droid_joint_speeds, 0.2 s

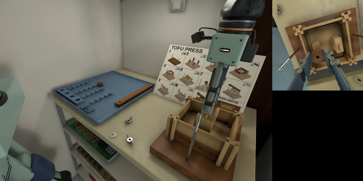R joints 2 45 -31 79 24 63 32, 573 -211 180, 0 0 -100, 93 36 0, 34. Torso joints 405. Base. Camera 232 -384 382, 45 77 -46, 87 -49 2

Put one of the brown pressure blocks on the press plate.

[0.00, 0.00, 0.01, 0.03, 0.00, -0.03, -0.01, 0.84, 0.000, 0.000, 0.000, 0.00]
